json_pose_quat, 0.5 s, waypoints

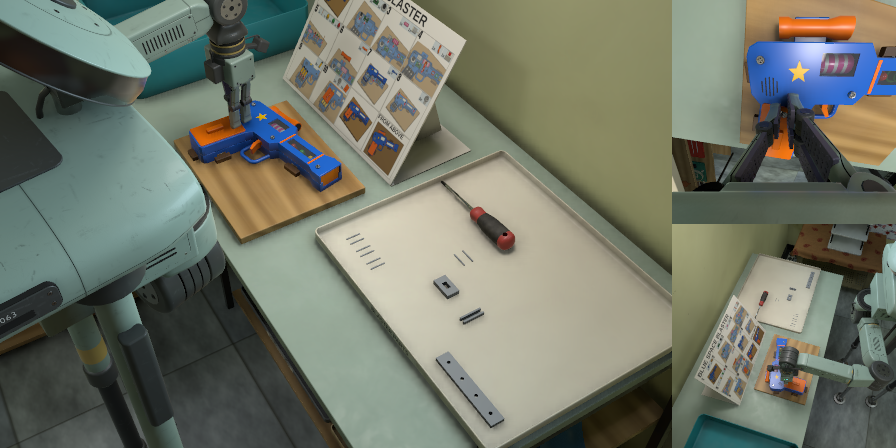R 557 360 78, -1 0 -100, 6 -100 0, 8. Base. Camera -41 -734 1004, 43 56 -71, 78 -62 -3
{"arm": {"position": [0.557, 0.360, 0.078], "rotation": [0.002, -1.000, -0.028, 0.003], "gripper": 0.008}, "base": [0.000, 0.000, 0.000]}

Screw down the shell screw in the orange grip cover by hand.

{"arm": {"position": [0.554, 0.353, 0.078], "rotation": [0.001, -0.855, 0.519, 0.001], "gripper": 0.000}}
